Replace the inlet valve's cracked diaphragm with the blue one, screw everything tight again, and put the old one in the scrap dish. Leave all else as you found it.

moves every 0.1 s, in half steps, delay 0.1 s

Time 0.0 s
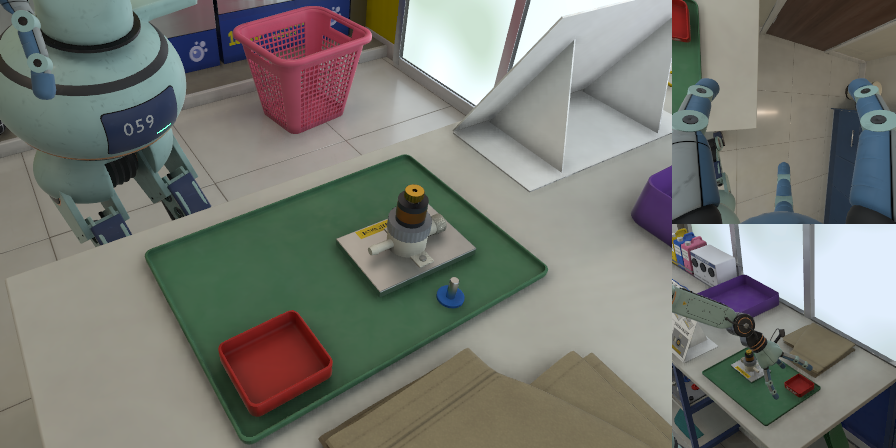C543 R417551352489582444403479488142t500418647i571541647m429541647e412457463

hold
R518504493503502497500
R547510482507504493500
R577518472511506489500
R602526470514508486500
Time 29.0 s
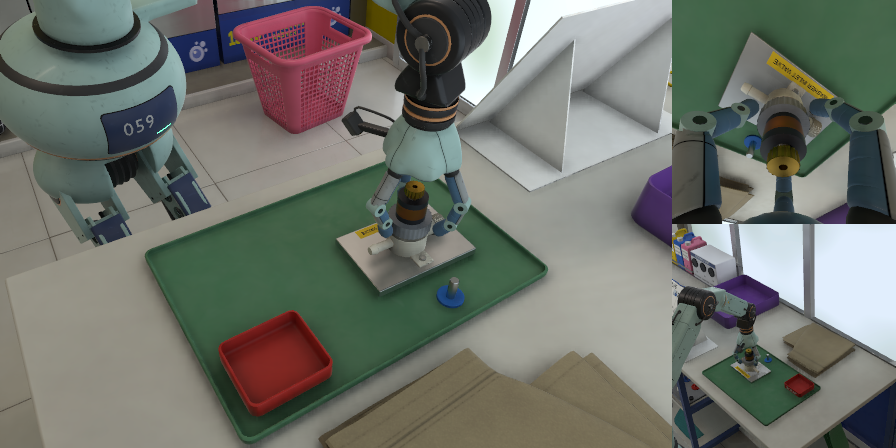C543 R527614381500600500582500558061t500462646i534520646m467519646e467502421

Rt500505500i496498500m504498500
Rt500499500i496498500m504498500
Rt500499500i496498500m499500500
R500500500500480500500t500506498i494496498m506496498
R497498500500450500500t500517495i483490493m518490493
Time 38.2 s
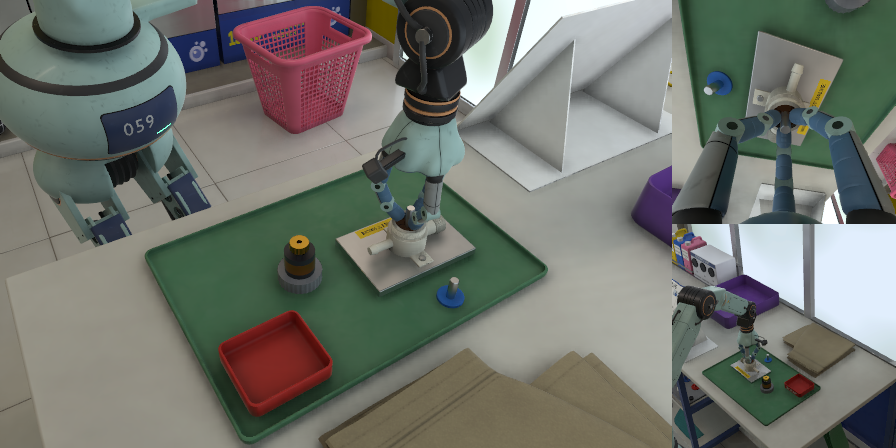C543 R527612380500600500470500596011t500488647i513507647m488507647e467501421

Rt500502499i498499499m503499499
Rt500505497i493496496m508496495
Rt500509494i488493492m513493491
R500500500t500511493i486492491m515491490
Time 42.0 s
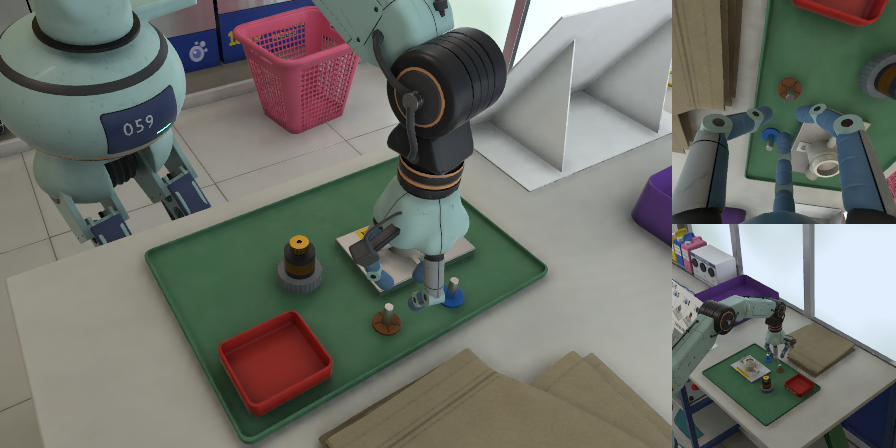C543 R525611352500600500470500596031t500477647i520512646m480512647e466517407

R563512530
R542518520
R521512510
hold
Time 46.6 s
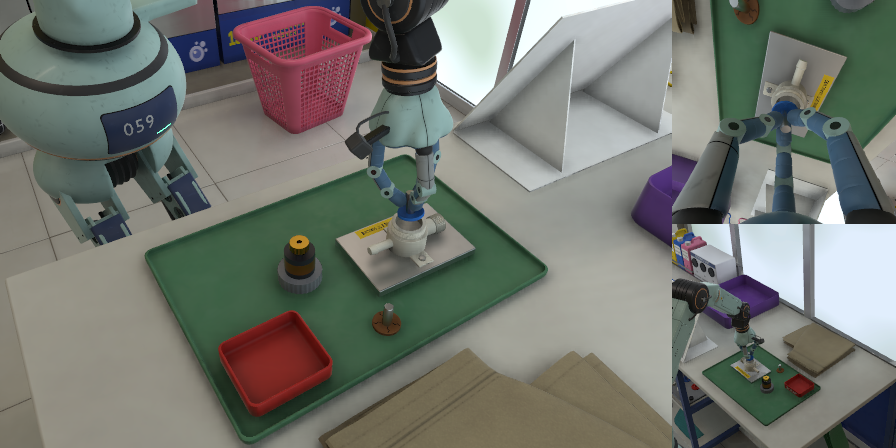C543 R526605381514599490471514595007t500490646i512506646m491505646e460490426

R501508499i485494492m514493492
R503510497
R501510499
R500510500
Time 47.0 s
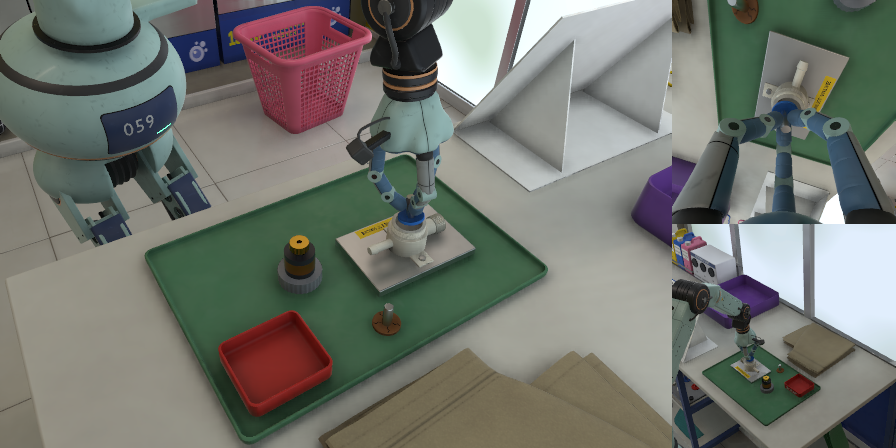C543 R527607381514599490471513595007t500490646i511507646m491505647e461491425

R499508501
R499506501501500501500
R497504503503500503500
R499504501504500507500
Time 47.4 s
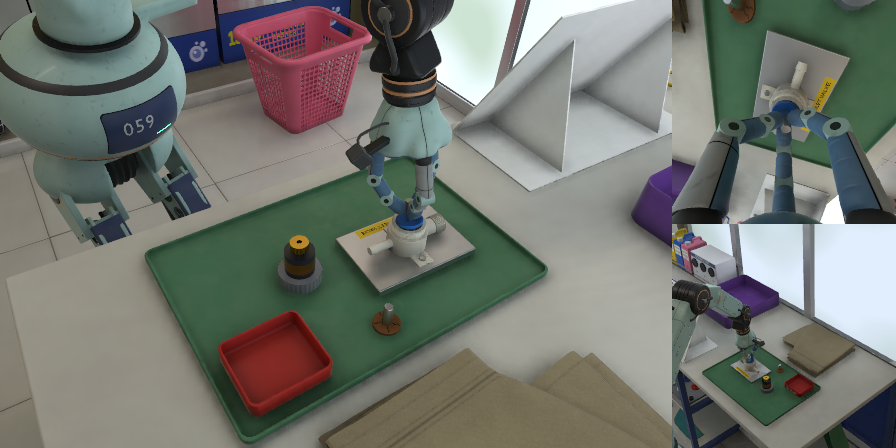C543 R526609381513599491471512595007t500490646i511507646m491505647e462492425

R501504499507500510500
R503504497510500513500
R504506496508500514500
R507510496508500514500
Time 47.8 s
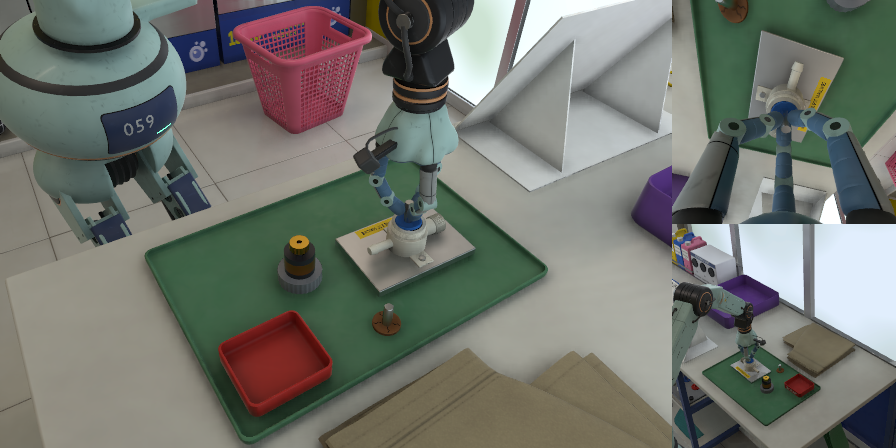C543 R527610381504600497471504595006t500490646i511507646m491505647e465497423

R506512497
R503510497i486492492m515494492
R500508500500500500500
R500506500
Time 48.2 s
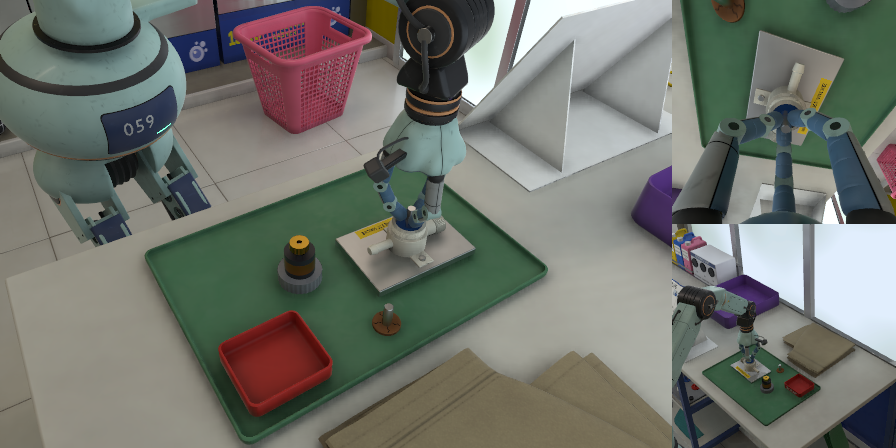C543 R527612380500600500470500596006t500490646i511507646m491505647e467501421

hold
R500500500
hold
R500502500
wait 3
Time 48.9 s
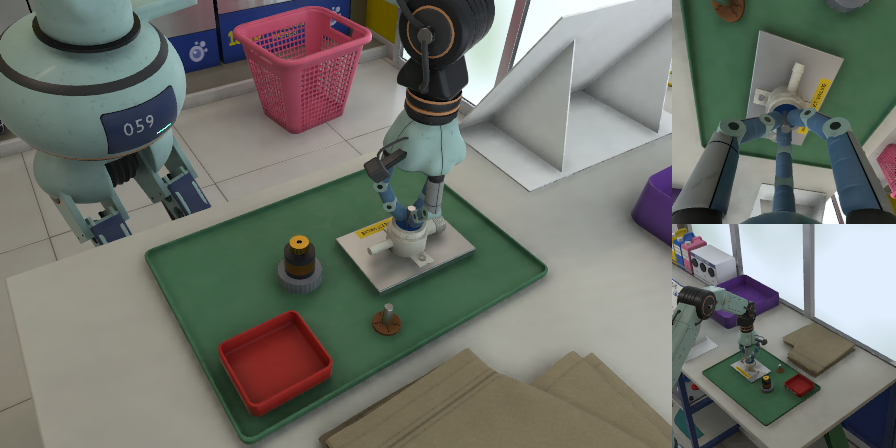C543 R527611380500600500471500596007t500490646i512507646m491505647e467501421

Rt500504498i493496496m508497496
Rt500499500i499500500m501500500
Rt500498500i502501500m498501500
Rt500496500i503502500m496502500
Rt500490500i509505500m489506500
Rt500478500i520512500m479512499
Rt500472501i524514501m475514500
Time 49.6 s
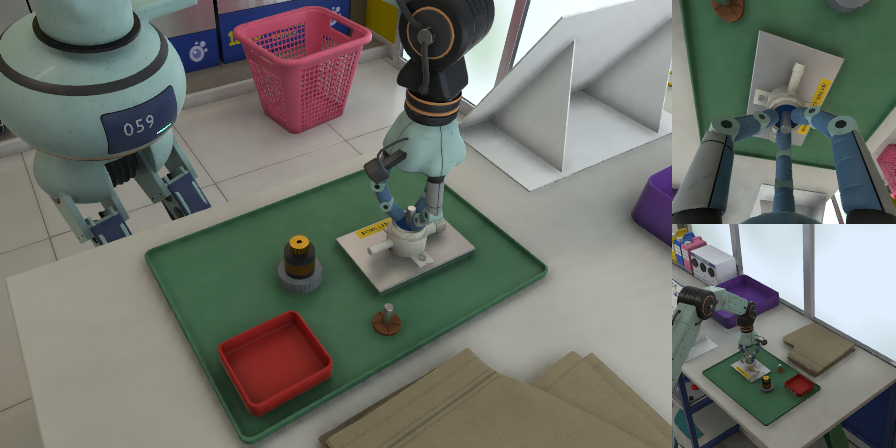C543 R527612380500600500470500596031t500477646i521512646m480511647e467501421

Ri517510500m482511500
hold
hold
hold
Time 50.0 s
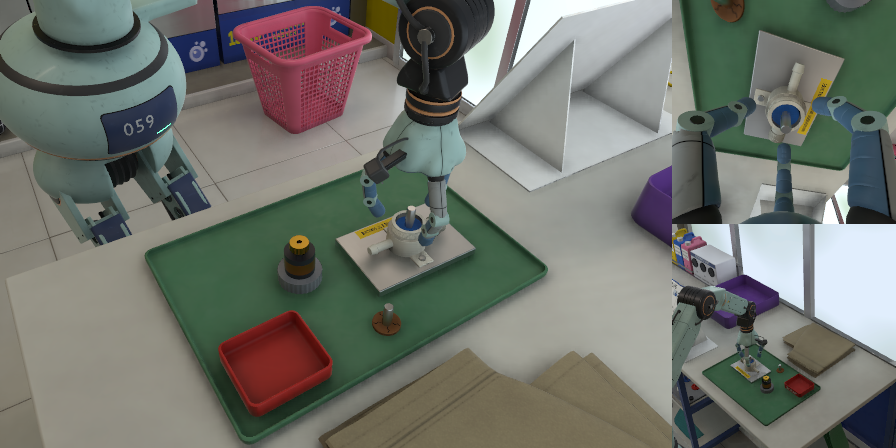C543 R527612380500600500470500596071t500457647i538522647m463522647e467501421

hold
R497488500
R497464500
R477454491
R442462478
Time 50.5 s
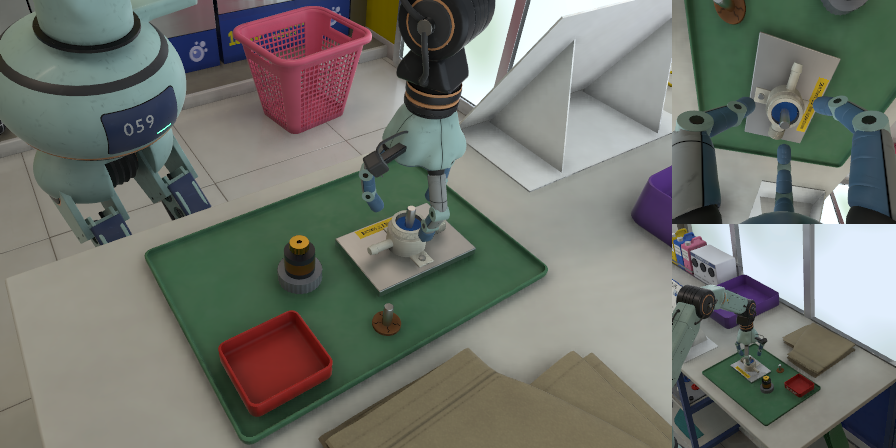C543 R527608380500600500471500596072t500456647i538522647m462522647e466499422

R414476467
R401490460
R400498461
R408502467
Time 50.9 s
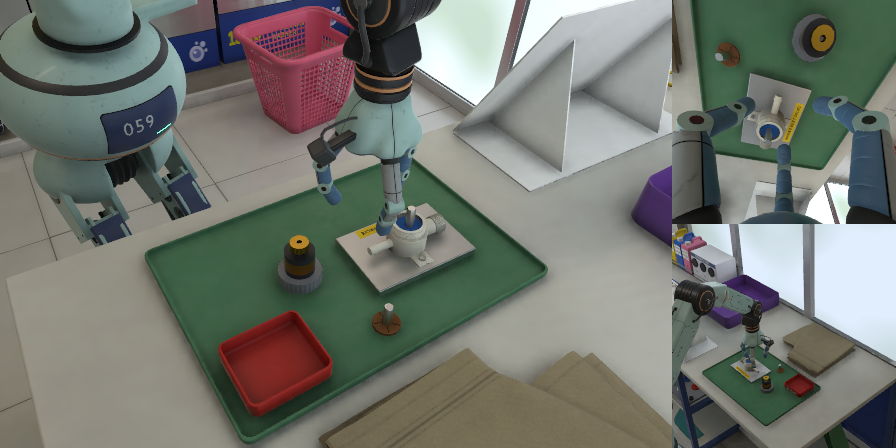C543 R510602374501600499470501596072t500456647i538522647m462522647e456490421

R422506470
R445512478
R468514487
R487508496
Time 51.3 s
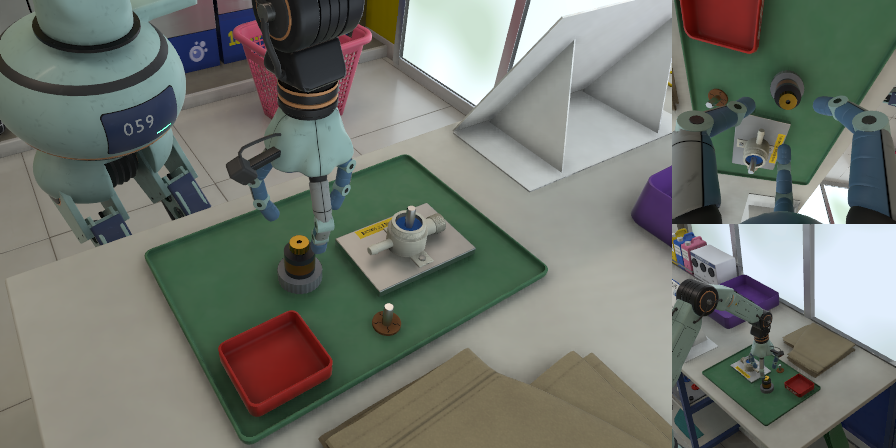C543 R493604367501600500470501596072t500456647i538522647m462522647e448486418

hold
R500500500
hold
R501514499
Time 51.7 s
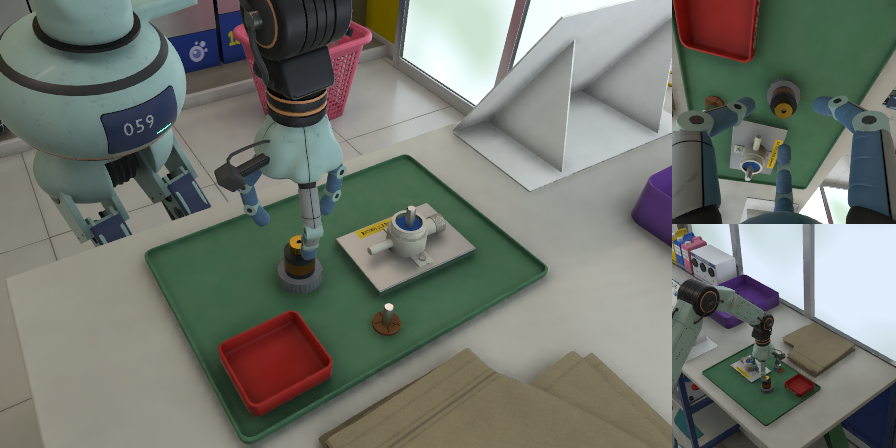C543 R491605367500600500470500596072t500456647i538522647m462522647e448486417

R500536497
R500558497
R500572497
R500570500
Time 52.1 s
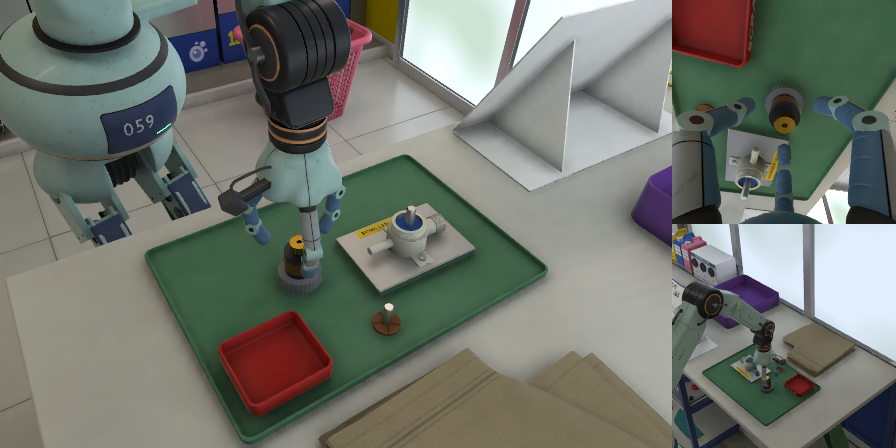C543 R491614366500600500470500596072t500456647i538522647m462522647e450490415

R500552500
R500532500
hold
hold
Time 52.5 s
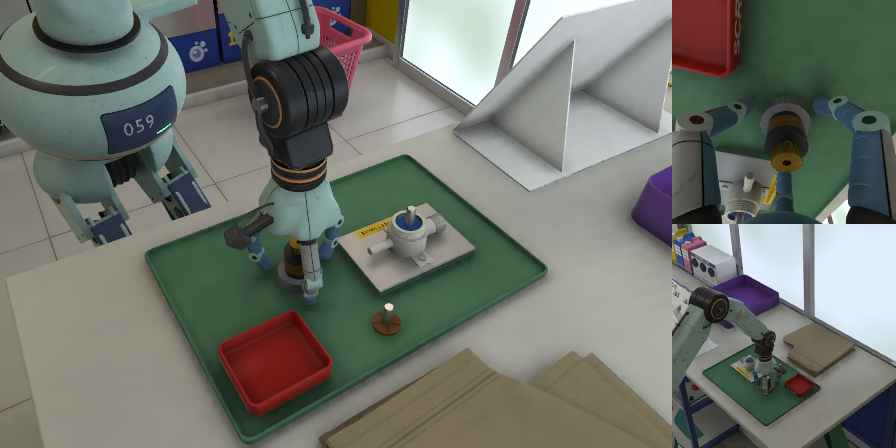C543 R491624366500600500470500596072t500456647i538522647m462522647e454497411

hold
Rt500505500i496498500m504497500
hold
Rt500505500i496498500m504497500
Rt500506500i496498500m504498500
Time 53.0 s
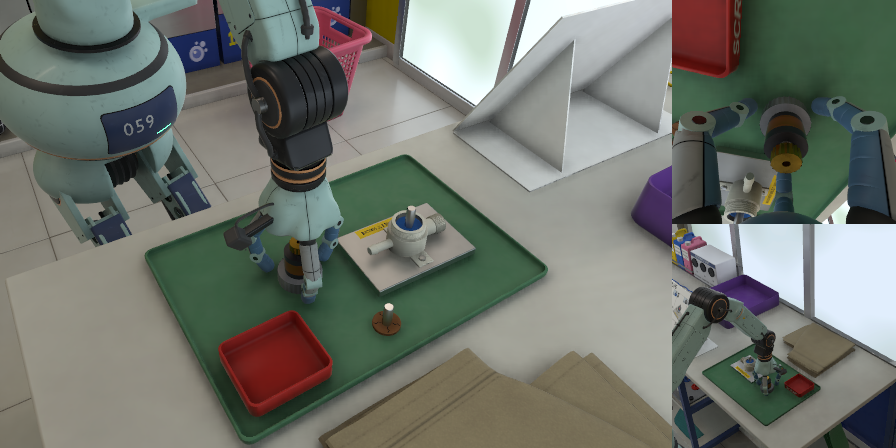C543 R491624366500600499470501596066t500460647i536521647m465520647e454497411

Rt500506500i496498500m505498500
Rt500506500i496497500m505498500
Rt500506500i496497500m501500500
Rt500501500i499499500m499500500
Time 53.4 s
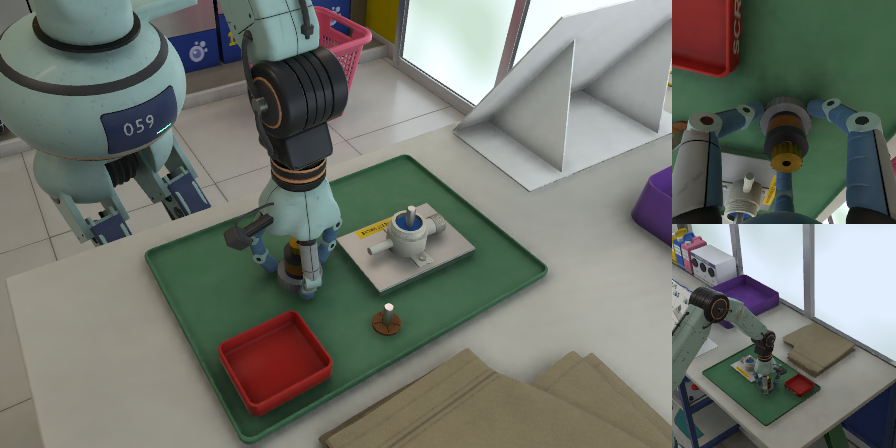C543 R491624366500600499471501596055t500467647i532518647m469518647e454497411

Rt500510496i488493496m513492495
Rt500520492i476486490m526485489
Rt500527488i467481483m534480482
R500500500m532481483
hold
R500490500500498500500m532482484
R500474500500494500500
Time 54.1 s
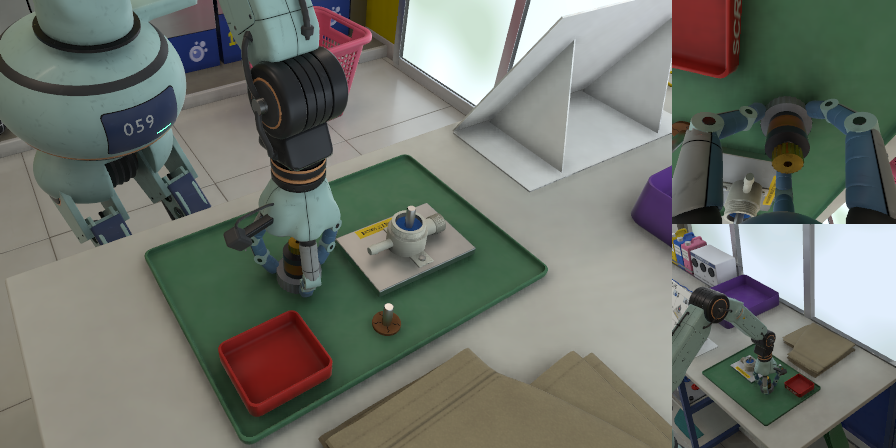C543 R491624366500600500470500595050t500469646i530517646m471517646e454497411

R501448501500490500500
R504422501500486500500
R521414510500482500500
R551418520501480501500
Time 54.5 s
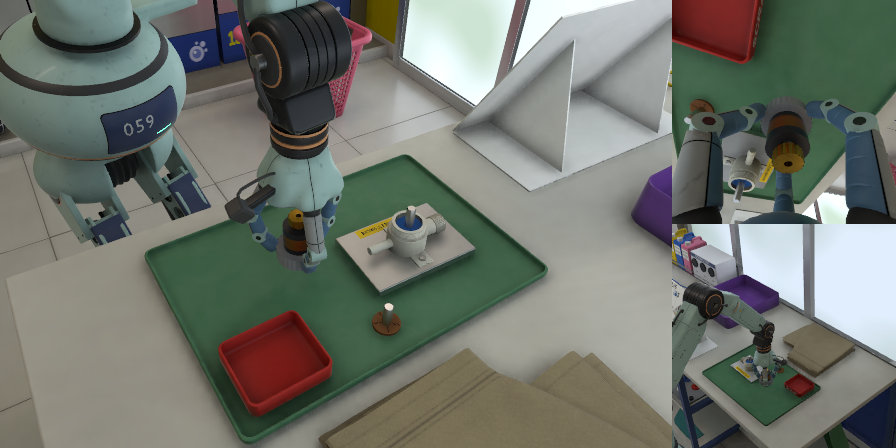C543 R492611366500600499462501592050t500469646i530517646m471517646e451491414

R578440530501480501500
R599472537500480500500
R603496542501480499500m532483484
R599502540501480499500
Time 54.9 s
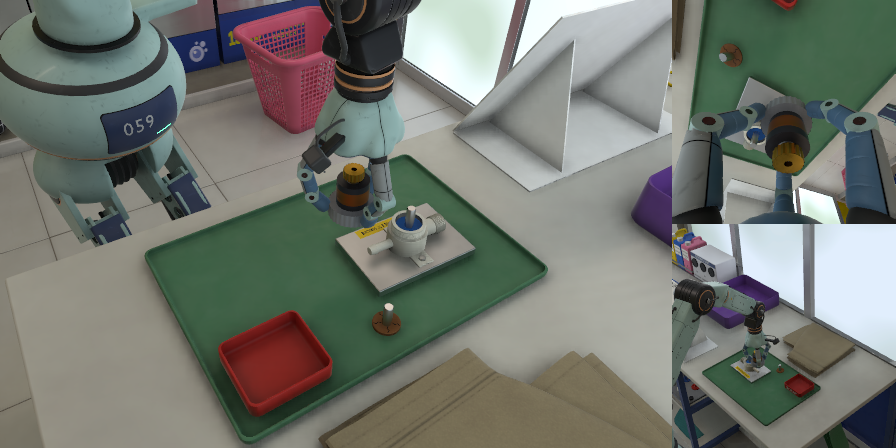C543 R511601374500600499448500585050t500469646i530517646m471517646e455488421

R580504533500480500500
R556510523500480500500
R532510513501486499500
R513504504
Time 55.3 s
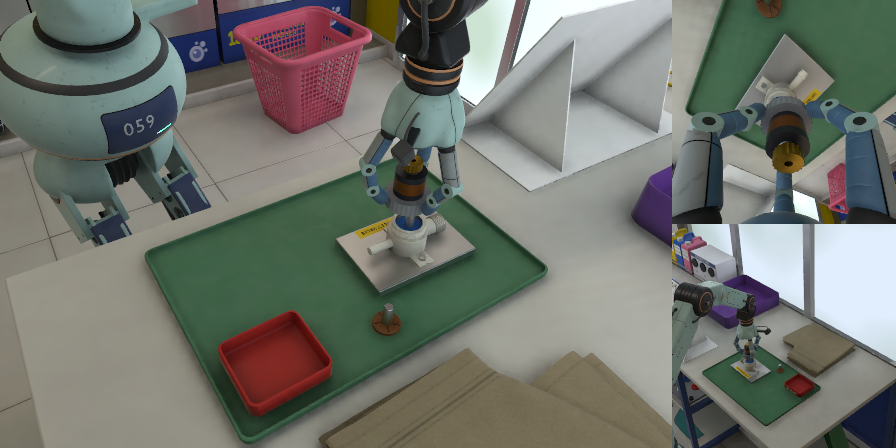C543 R526603380499600500436500577050t500470646i530517646m471517646e464496423

hold
R500500500
hold
R500502500
R501504499
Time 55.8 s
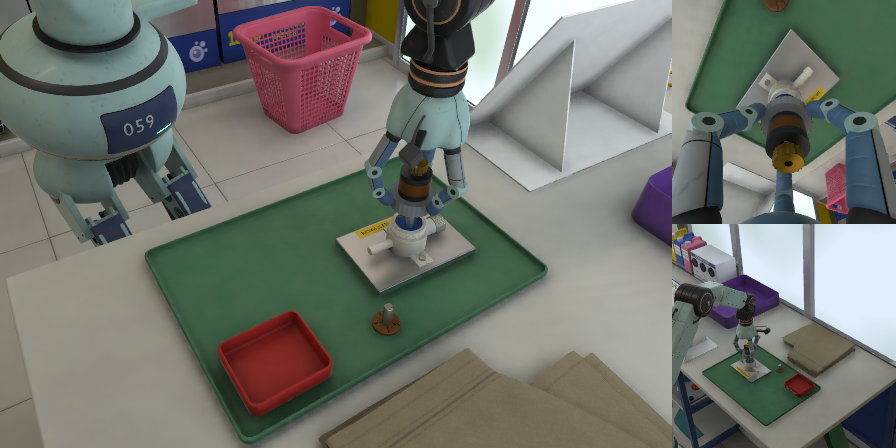C543 R527603381500600500435500576050t500470646i530517646m471517646e465497423

R503508497
R501510499
R500510500
R500510500
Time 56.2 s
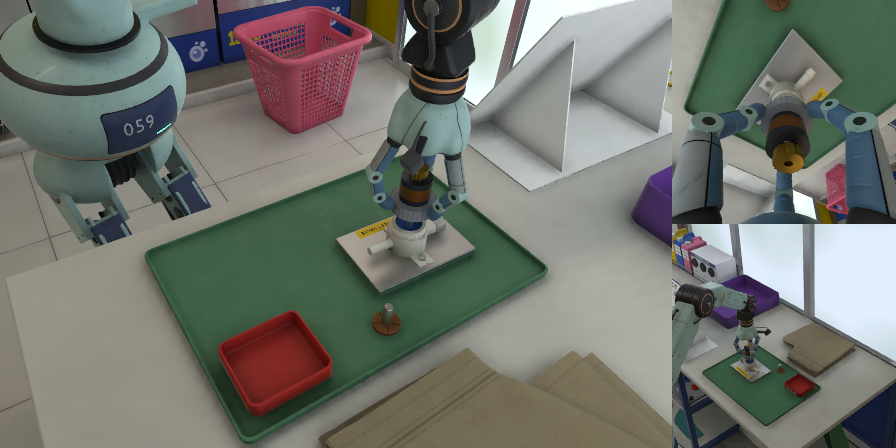C543 R528605380500600500435500576050t500470646i530517646m471517646e465498422

R500510500i467482483m532484484
R500510500
R500510500
R500510500
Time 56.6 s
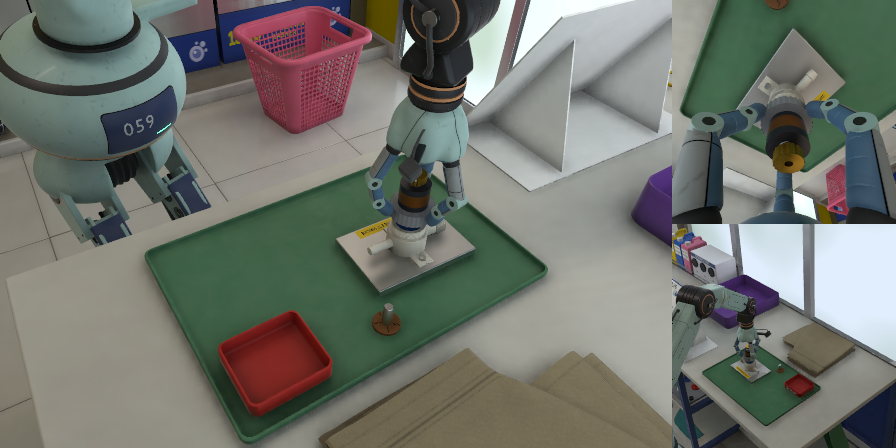C543 R528608380500600500435500576050t500470646i530518646m471517646e466499422

R500510500
R500508500
R500508500
R500508500
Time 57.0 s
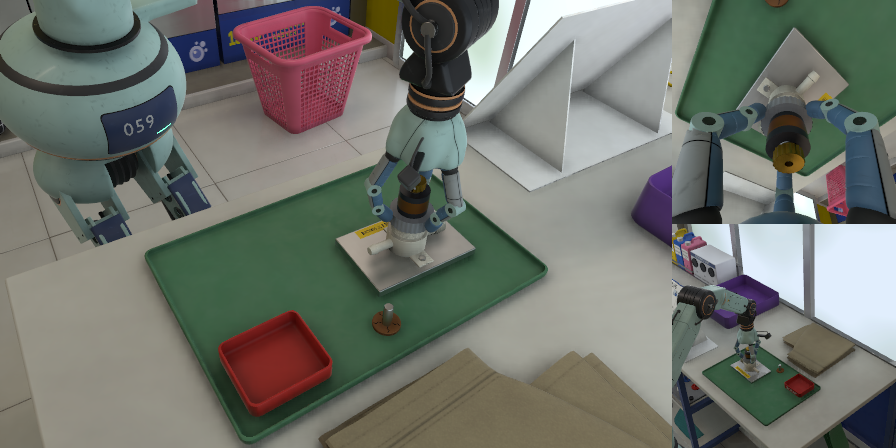C543 R528610380500600500435500576050t500470646i530518646m471517646e467501421

R501508499
hold
R501502499
R501502501
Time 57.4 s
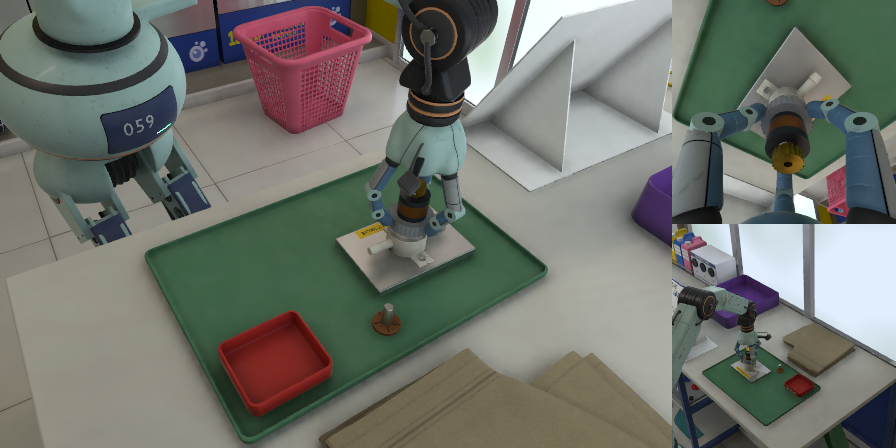C543 R528612380500600500435500576050t500470646i530518646m471518646e467502421

R501502504
R499502504
R497502503
R496502499
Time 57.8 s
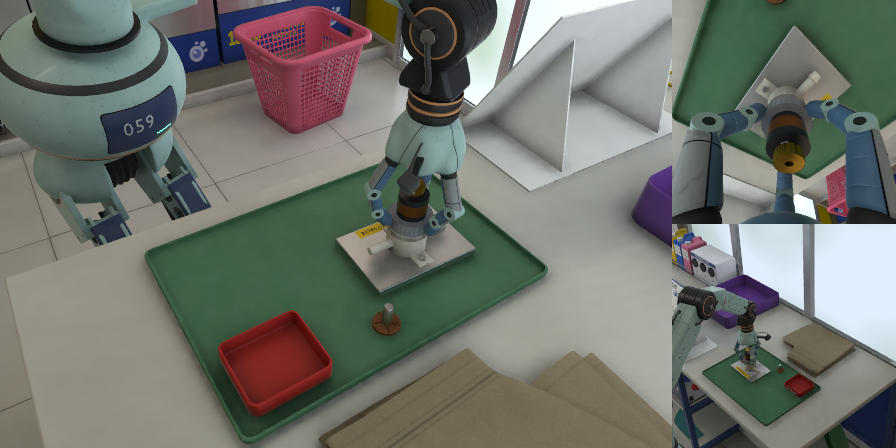C543 R528612381500600500435500576050t500470646i530518646m471518646e467502421

R497498494
hold
R503498497
R504500499
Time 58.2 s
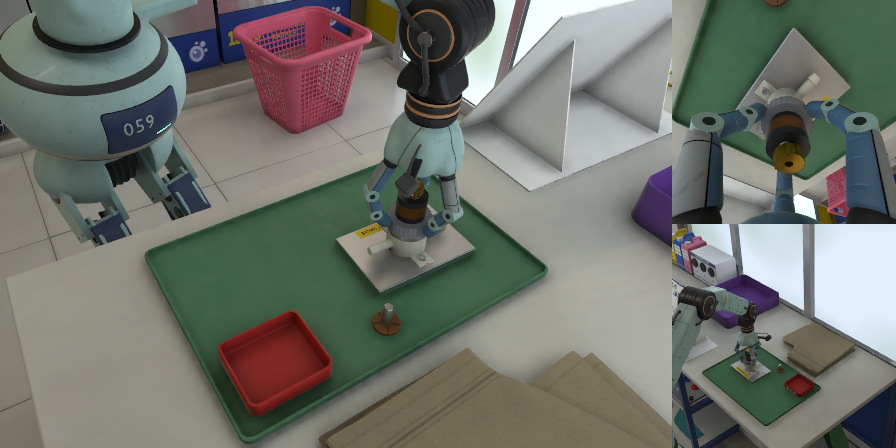C543 R527612380500600500435500576050t500470646i530518646m471518646e467502421

R503502500t500524490i467482483
R501506501
R500506500
R500504500
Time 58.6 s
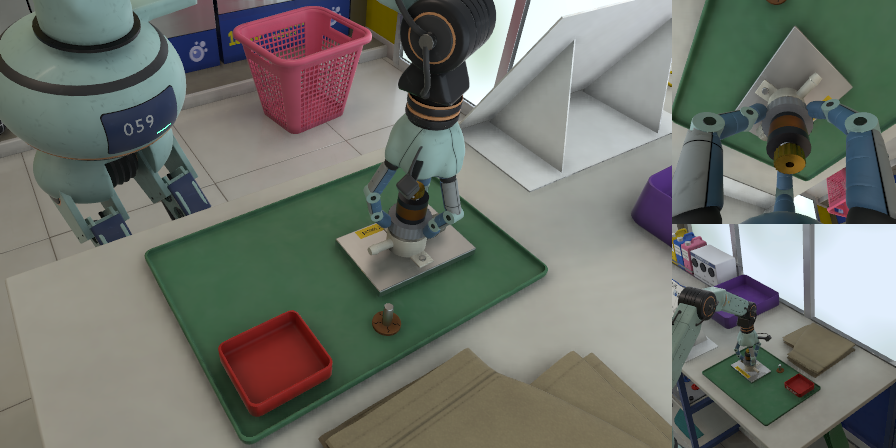C543 R528613380500600500435500576050t500471646i530519646m471518646e468502421

hold
hold
R499504499500530500500
R499502499500564500500
R497502497500590500500
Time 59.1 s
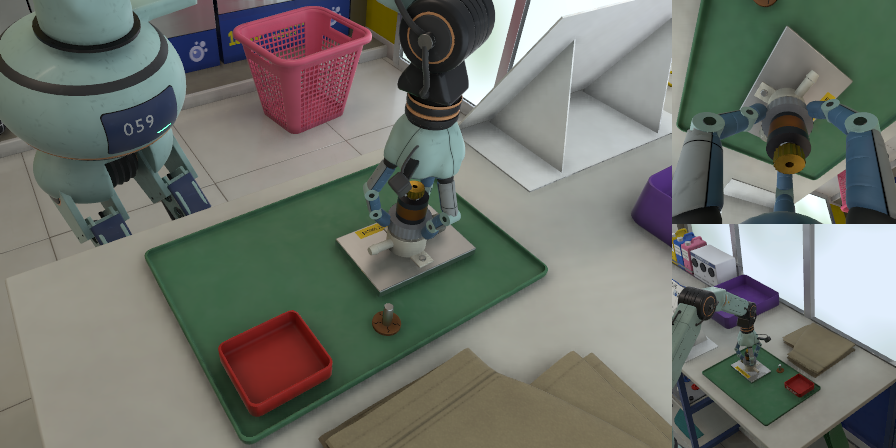C543 R528613380500600500448500585050t500471646i531518646m471518646e467502421

R496502499500608500500
R496502499499612501500
R496502499499612501500
R496502501500614500500
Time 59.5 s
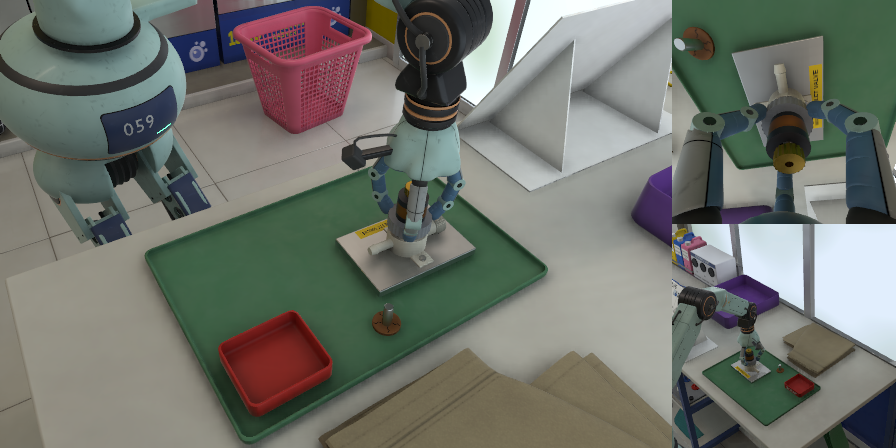C543 R527613380500600500525500597050t500471646i531518646m471518646e467502421

R496502501500616500500t500523490i466482482m533484484
R496502501500614500500
R497502503499616501500
R497502503499616501500
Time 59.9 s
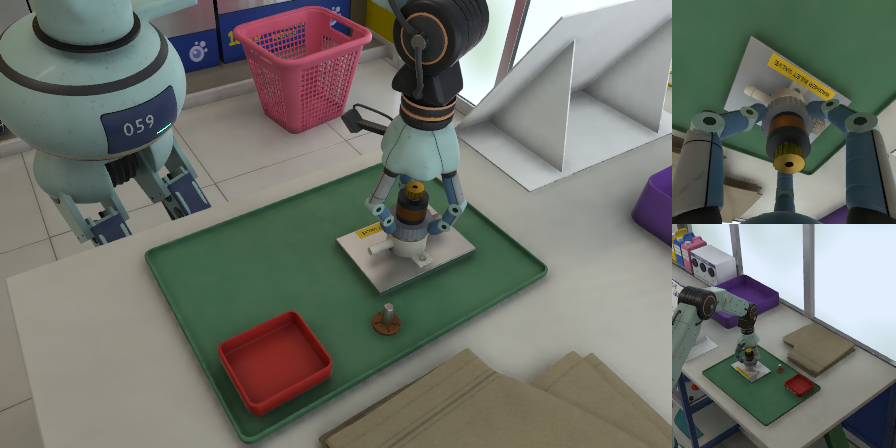C543 R526613380500600500591500542050t500471646i531518646m472519646e467501421

R499502504500614500500
R499502504500612500500
R500502506499614501500
R501502504499612501500
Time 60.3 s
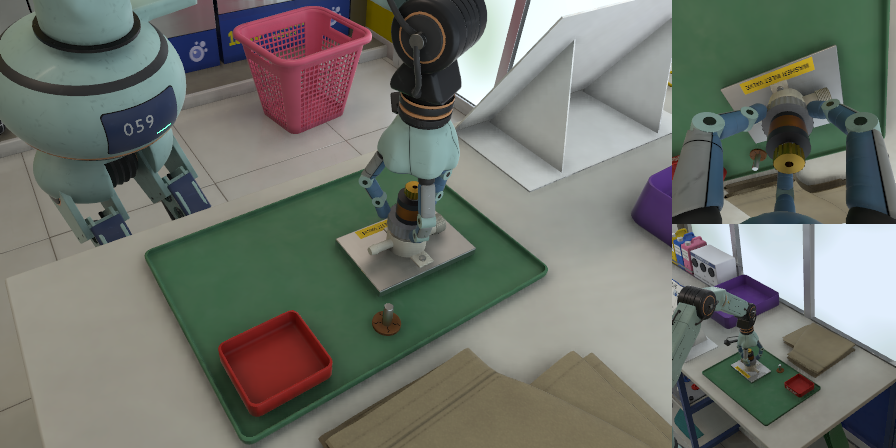C543 R526613381500600500591500458050t500471646i531518646m472519646e467501421

R501502504500614500500
R503502503500614500500
R503502503499614501500
R504502501499616501500
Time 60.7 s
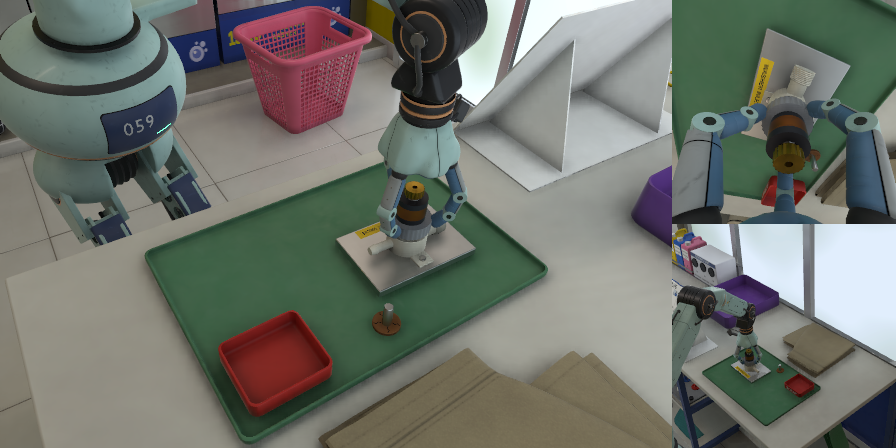C543 R526613382500600500526500404050t500471646i531518646m472519646e467501421

R504502501499614501500
R506502500500616500500
R504502499500616500500
R503502497499614501500t501522491i465483482m532483484
